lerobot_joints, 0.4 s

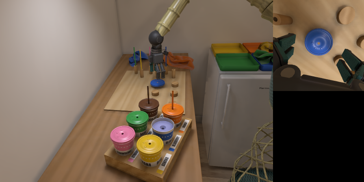R joints 131 31 19 105 -56 -43 9, 728 -299 886, 0 0 -100, -47 88 0, 111. Torso joints 635. Camera 555 854 1438, 23 -84 -49, -97 -22 -8
{"j1.pos": 131.1, "j2.pos": 30.8, "j3.pos": 18.9, "j4.pos": 105.4, "j5.pos": -55.7, "j6.pos": -42.8, "j7.pos": 8.6, "grip.pos": 99, "t1.pos": 635.4}

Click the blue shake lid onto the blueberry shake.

{"j1.pos": 130.8, "j2.pos": 30.7, "j3.pos": 18.8, "j4.pos": 105.4, "j5.pos": -55.8, "j6.pos": -42.4, "j7.pos": 8.6, "grip.pos": 99, "t1.pos": 635.4}
